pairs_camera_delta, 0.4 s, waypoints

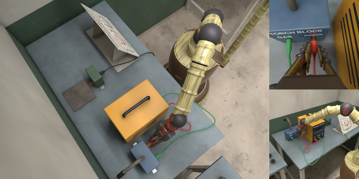R 104 302 1218, -38 57 73, -57 -76 30, 19. Base. Camera 2136, -4 -34 -94

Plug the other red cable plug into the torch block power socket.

position x=-10 y=+7 z=-3 rotation rx=-0.3 ry=-0.3 rz=+0.0 grip=-19 | base forward=+0 left=+0 turn_left=+0.0
